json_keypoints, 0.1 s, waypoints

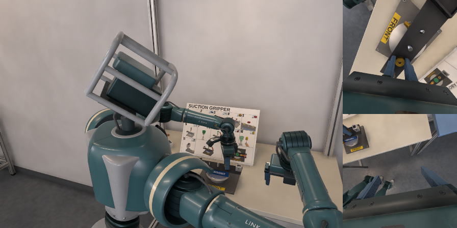R 399 -300 1104, 34 18 -92, 47 -88 1, 110. L 539 79 919, 0 0 -100, 63 78 0, 23. Base. Camera -257 -634 1644, 52 76 -39, 81 -59 -6
{"right": {"points": [357.2, -321.2, 1214.3, 368.1, -242.5, 1103.3, 429.0, -357.4, 1104.0]}, "left": {"points": [538.8, 79.5, 1039.0, 552.8, 96.2, 919.0, 525.4, 62.5, 919.0]}, "base": [0.0, 0.0, 0.000]}

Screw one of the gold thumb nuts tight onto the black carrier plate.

{"right": {"points": [356.5, -321.7, 1214.5, 368.0, -242.6, 1103.9, 429.1, -357.4, 1104.6]}, "left": {"points": [538.8, 79.5, 1039.4, 557.4, 102.1, 919.4, 520.8, 56.6, 919.4]}, "base": [-0.1, 0.2, 0.000]}
